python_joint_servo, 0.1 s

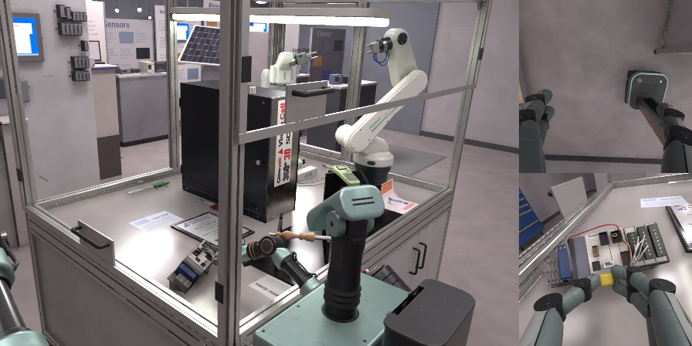R joints 33 26 80 48 -55 70, 749 -346 85, 84 28 -46, 27 -96 -9, 13, tips 0 -14 146, 12 15 147, -12 16 147. L joints 23 124 97 -54 109 -84, 323 497 381, 0 0 -100, 0 -100 0, 126, tips 0 75 145, 12 -74 147, -12 -74 147. Torso joints 571. Camera -284 634 896, 62 -72 -32, -75 -66 4
right.servo_j([0.571, 0.446, 1.395, 0.844, -0.966, 1.217])
right.gripper.move(0.013)
right.move_thumb(0.000, -0.014, 0.146)
right.move_index(0.012, 0.015, 0.147)
right.move_middle(-0.012, 0.016, 0.147)
left.servo_j([0.403, 2.161, 1.692, -0.942, 1.904, -1.464])
left.gripper.move(0.126)
left.move_thumb(0.000, 0.075, 0.145)
left.move_index(0.012, -0.074, 0.147)
left.move_middle(-0.012, -0.074, 0.147)
torso.move(0.571)

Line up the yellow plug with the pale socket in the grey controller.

right.servo_j([0.583, 0.434, 1.376, 0.837, -0.955, 1.200])
right.gripper.move(0.000)
right.move_thumb(0.000, -0.009, 0.144)
right.move_index(0.012, 0.011, 0.146)
right.move_middle(-0.012, 0.011, 0.146)
